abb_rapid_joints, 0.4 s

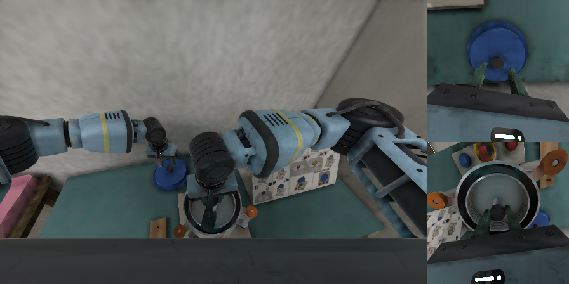R joints 104 13 -93 121 85 -89 98, 298 3 221, 1 -1 -100, -18 98 -1, 32. L joints 103 35 -112 89 87 -66 54, 505 208 93, 0 0 -100, 2 100 0, 47. Torso joints 477. Base. Camera 144 0 636, 67 0 -74, 0 -100 0
T_ROB_R: MoveAbsJ [103.8,12.7,-92.6,121.3,85.3,-89.3,98.4], vmax, fine, tool0;
T_ROB_R: g_MoveTo 32.2;
T_ROB_L: MoveAbsJ [103.5,35.1,-112.4,89.5,87.2,-65.9,54.5], vmax, fine, tool0;
T_ROB_L: g_MoveTo 47.1;
Set_torso [476.6];
Set_base [0.0,0.0,0.0];

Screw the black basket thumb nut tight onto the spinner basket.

T_ROB_R: MoveAbsJ [103.7,12.7,-92.5,121.3,85.3,-89.4,100.3], vmax, fine, tool0;
T_ROB_R: g_MoveTo 22.3;
